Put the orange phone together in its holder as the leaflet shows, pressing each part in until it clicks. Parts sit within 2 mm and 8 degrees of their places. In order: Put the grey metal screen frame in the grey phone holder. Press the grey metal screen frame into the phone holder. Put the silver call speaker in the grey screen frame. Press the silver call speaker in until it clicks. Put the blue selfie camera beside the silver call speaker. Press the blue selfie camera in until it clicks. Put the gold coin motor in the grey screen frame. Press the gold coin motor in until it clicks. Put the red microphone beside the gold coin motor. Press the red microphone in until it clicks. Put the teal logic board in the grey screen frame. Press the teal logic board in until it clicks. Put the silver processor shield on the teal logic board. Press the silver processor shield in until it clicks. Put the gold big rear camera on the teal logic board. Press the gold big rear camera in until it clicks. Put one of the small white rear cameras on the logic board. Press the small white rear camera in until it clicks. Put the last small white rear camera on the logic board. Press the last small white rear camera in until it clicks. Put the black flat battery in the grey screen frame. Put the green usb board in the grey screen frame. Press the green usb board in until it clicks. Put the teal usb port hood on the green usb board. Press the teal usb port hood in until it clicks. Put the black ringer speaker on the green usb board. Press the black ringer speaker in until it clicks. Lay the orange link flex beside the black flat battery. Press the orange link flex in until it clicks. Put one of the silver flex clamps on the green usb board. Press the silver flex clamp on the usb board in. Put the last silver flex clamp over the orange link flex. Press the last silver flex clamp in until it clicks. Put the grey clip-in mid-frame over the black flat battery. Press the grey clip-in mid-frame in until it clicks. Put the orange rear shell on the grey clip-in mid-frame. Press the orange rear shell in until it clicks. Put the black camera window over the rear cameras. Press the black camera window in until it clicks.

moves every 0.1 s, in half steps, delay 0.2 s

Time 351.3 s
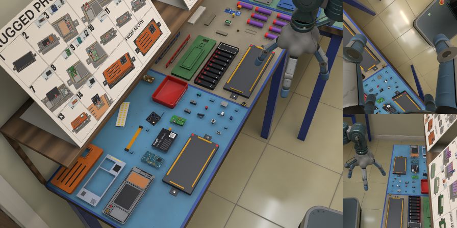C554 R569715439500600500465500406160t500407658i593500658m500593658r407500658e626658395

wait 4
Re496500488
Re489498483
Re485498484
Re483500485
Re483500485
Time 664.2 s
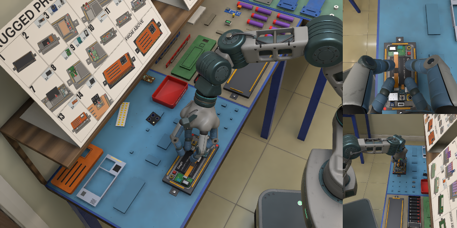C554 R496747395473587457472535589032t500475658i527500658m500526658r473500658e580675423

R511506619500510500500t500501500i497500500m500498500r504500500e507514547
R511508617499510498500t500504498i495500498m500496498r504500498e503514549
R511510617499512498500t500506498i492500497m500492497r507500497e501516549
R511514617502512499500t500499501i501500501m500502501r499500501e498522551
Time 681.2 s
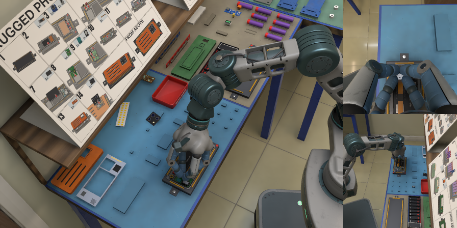C554 R491753379475587457471535589012t500487656i512500656m500518658r481500658e573677418

hold
R500506500
R500512500
R500512500
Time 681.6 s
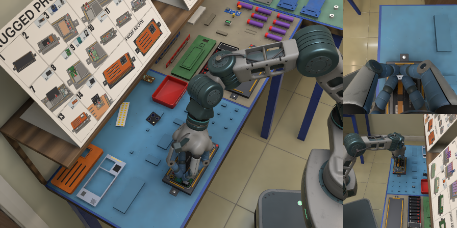C554 R491753378475587457470535589012t500487656i512500656m500518658r481500658e573677418

R500508500
R500506500
R500506500
R500504500
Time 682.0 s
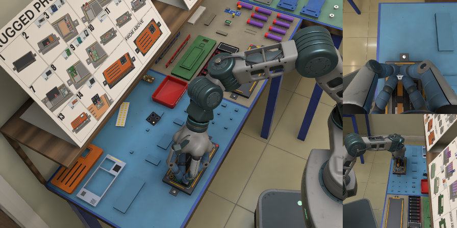C554 R491755378475587457470535589012t500487656i512500656m500518658r481500658e573678418

R500504500
R503504501
hold
R503504501
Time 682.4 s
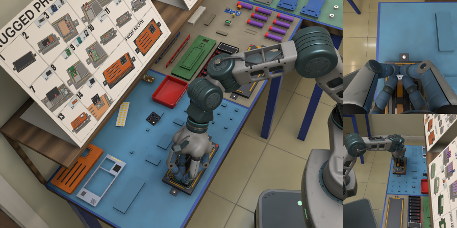C554 R491755378475587457470535589012t500487656i512500656m500519658r482500658e573678418

hold
R503506501
hold
R503502501t500498500i502500500m500497498r503500498
R503500501t500494501i506500501m500501499r499500499
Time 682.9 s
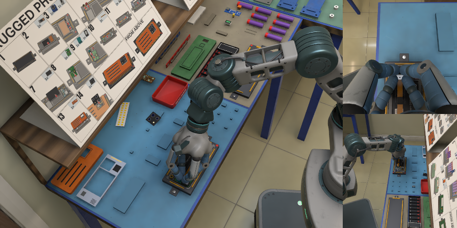C554 R491756378474587457470535589013t500487656i512500656m500519658r482500658e573678418

R503494501t500492501i509500501m500503500r497500500
R503486501t500492501i509500501m500505500r495500500
R500480500t500484500i517500500m500516500r485500500
R500480500i514500500m500514500
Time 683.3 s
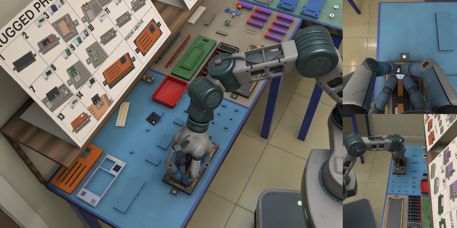C554 R491755378475587457470535589021t500480657i519500657m500520657r480500657e573678418

R500484500t500491500m500510500r490500500
R499488498m500503500
hold
hold
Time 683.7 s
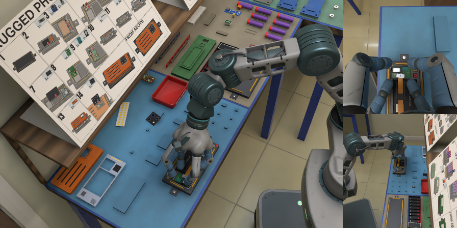C554 R491751378475587457470535589049t500466657i533500657m500534657r467500657e574677418

hold
R505494507500502500500t500512500i489500500m500488500r512500500e509506501
R511488515500506500500e520502502
R516486523498508501500t500505500i492500500m500492500r508500500e529488507
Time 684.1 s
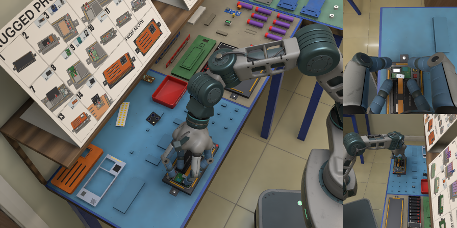C554 R491750378475587457471535589048t500466657i534500657m500534657r466500657e573676418

R521490530498510501500t500506498i491500497m500490497r509500497e534488507
R525494533500512500500t500502500i497500500m500498500r502500500
R527496532500512500500t500505498i494500498m500493497r507500497
R519502525500508500500t500509496i487500494m500487494r514500494
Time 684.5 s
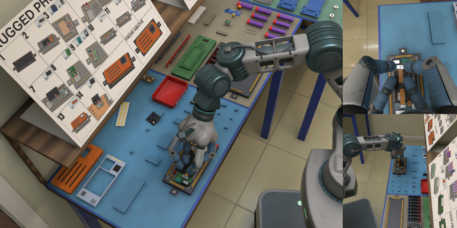C554 R495748384471586458477536590024t500478657i522500656m500521656r479500656e579675419

R512504519502506499500t500501500i499500500m500498500r502500500
R506504508t500502500i497500499m500496499r503500499
Rt500494503i508500504m500509504r491500504
hold
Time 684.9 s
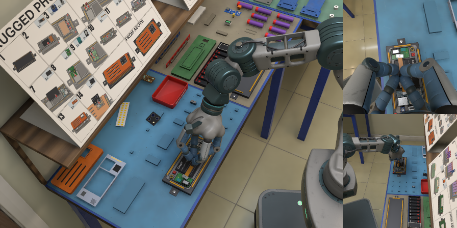C554 R499748389469587461482535592012t500483655i515500654m500514654r486500654e586673420

hold
R489504485
R478510473
R472512464
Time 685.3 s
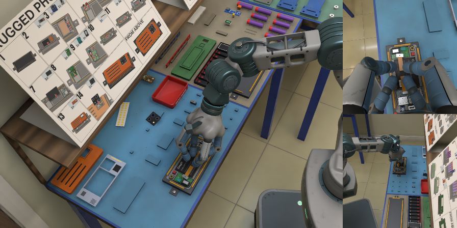C554 R498748389469587461482535592024t500478657i521500657m500521657r479500657e586673420

R474512465498498501500
R475516467
R478520473500500500500
R487516484
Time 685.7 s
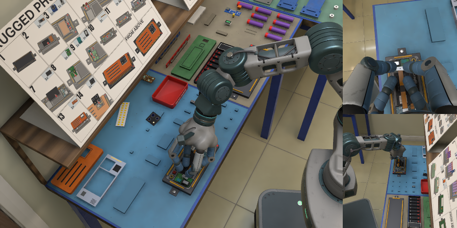C554 R493751381470586460481536592024t500478657i521500657m500522657r479500657e580675418

R498512494
R500508500
R500506500
R500504500
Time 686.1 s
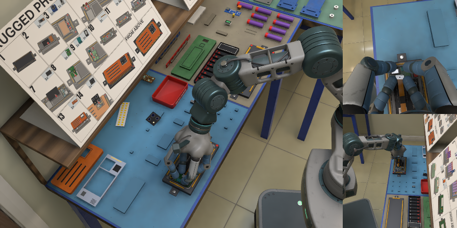C554 R490755378470587460481536592024t500478657i521500657m500522657r479500657e576677416

hold
hold
Rt500505500i495500500m500496500r504500500
Ri491500500
Rt500505500i496500500m500495500r505500500
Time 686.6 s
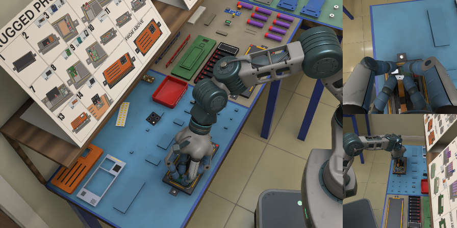C554 R490755378470587460481536592024t500478657i521500657m500522657r479500657e576677416

Rt500505500i496500500m500495500r505500500
Rt500501500i499500500m500499500r501500500
Rt500501499i497500499m500496498r504500498
Rm500496497
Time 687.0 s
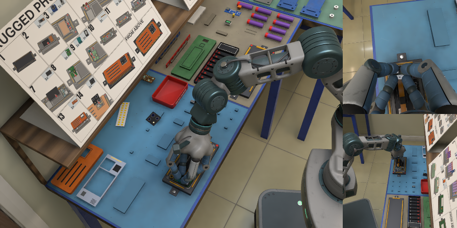C554 R490755378470587460481536592015t500484657i515500657m500519658r482500658e576677416

hold
Ri499500499
hold
Rr504500498
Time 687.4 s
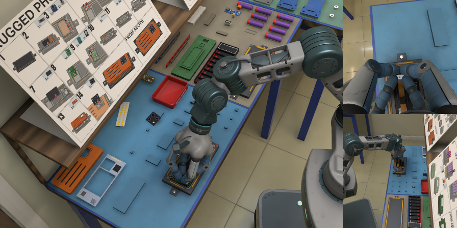C554 R490755378470587460481536592014t500485657i513500656m500519658r482500658e576677416

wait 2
R500496500
R501492502
R506482508
R516474522
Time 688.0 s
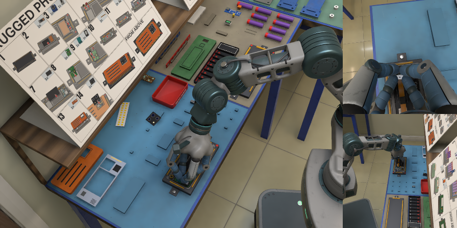C554 R490755378470587460481536592014t500485656i512500656m500519657r481500658e576677416

R537472545
R549476560
R533486542
R511496515
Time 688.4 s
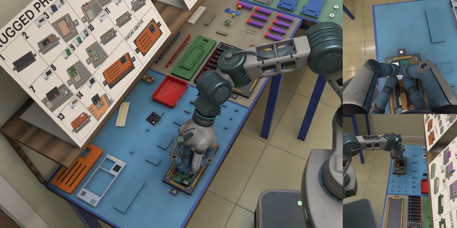C554 R494750383469587460481535592014t500485657i512500656m500519657r481500658e581674418

hold
hold
hold
R481502475500492500500
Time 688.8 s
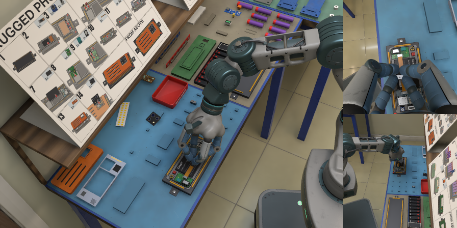C554 R499748389469586460481536592014t500485656i512500656m500519657r481500658e585673420

R464506452500484500500e447522492
R459518450500482500500e444526491
R470526460500486500500e449524491
R484520478500492500500
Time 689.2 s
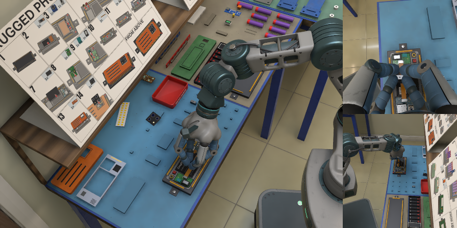C554 R495749384472587459476536590014t500485656i512500656m500519657r481500658e580675419

R494508492
hold
hold
hold
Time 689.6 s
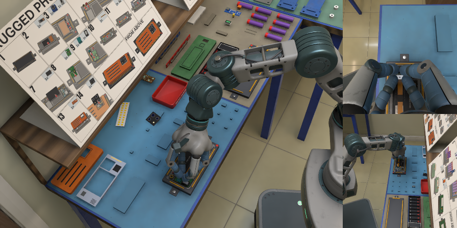C554 R491753378475587457470536588014t500485656i512500656m500519657r481500658e573678418

R500504500
R500510500
R500512500
R500508500
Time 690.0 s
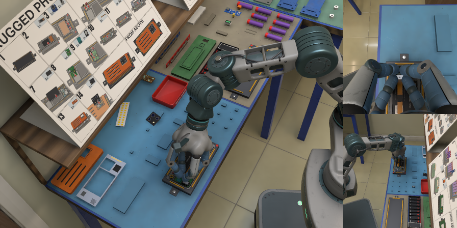C554 R491753379475587457470536589014t500485656i512500656m500519657r481500658e573678418

R500506500
hold
R500504500
R500504500
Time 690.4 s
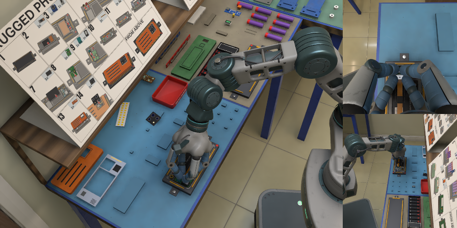C554 R491755378475587457470536588014t500485656i512500656m500519657r481500658e573679418

R500504500
R501504502
hold
R500504500
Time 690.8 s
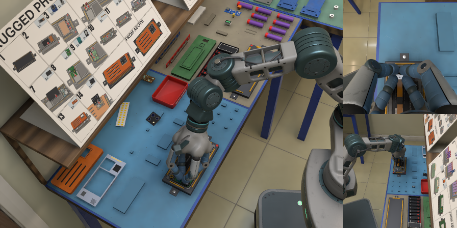C554 R491756378475587457470536588014t500485656i512500656m500519657r482500658e572679418

hold
R501504502
R501502502500500500500t500498500i502500501m500498499r502500499
R501498502t500495501i506500502m500501500r499500500
R501492502t500493501i509500502m500503500r497500500
R500484500t500493501i510500501m500505500r494500500
R499480498t500485500i517500500m500515500r485500500
R500480500
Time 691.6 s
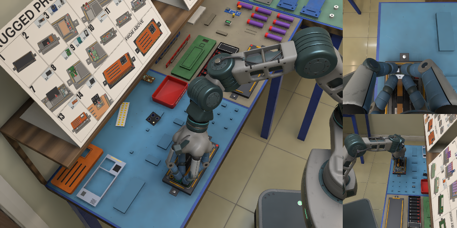C554 R491755379475587457470536588020t500481657i517500657m500520657r481500658e573678418

R500484500i510500500
R500490500
R500496500
R500498500
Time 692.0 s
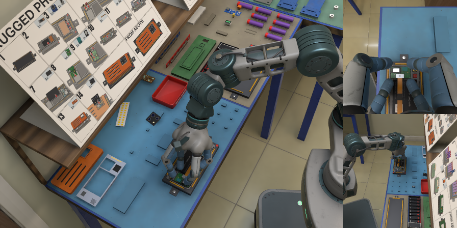C554 R491751378475586457470536588047t500467657i533500657m500533657r467500658e573677418

hold
hold
R511500480
R523502462
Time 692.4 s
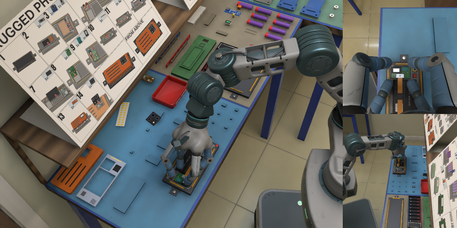C554 R491750378475587457470536588050t500466657i534500657m500534657r466500658e573677418

R518508471
R505512491
R500512500
R500510500
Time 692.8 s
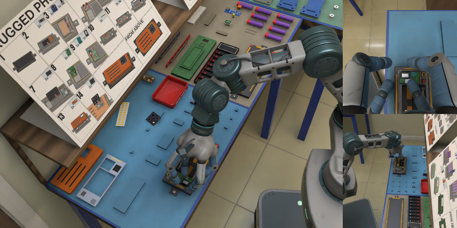C554 R494752373475587457470535589050t500466657i534500657m500535657r466500658e576676416

hold
R499502503
hold
R504500498
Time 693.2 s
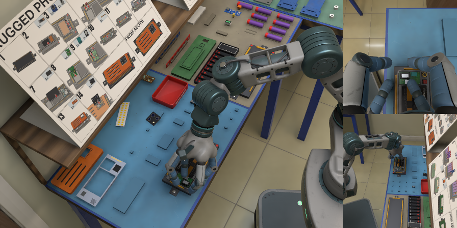C554 R494753373475587457470536588050t500466657i534500657m500535657r466500658e575676416

R501502497
hold
R497504499
R500506500
R501508502m500501501
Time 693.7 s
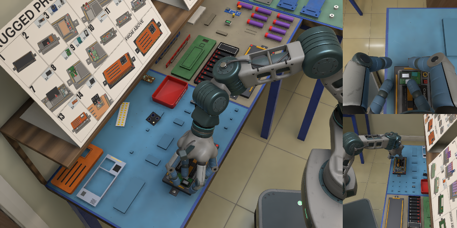C554 R494753373475587457470536588049t500466657i534500657m500534657r466500658e575676416

hold
R502508499m500503502
Rm500504502
R498502501m500505502
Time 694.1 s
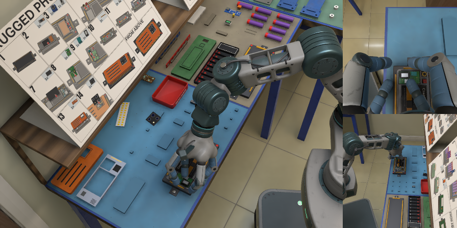C554 R494754374474586457470535589046t500466657i534500657m500531656r466500658e575676416

R494496502m500506502
R495494504m500507502
R500492506m500506502
R502490506
R499486503m500499500
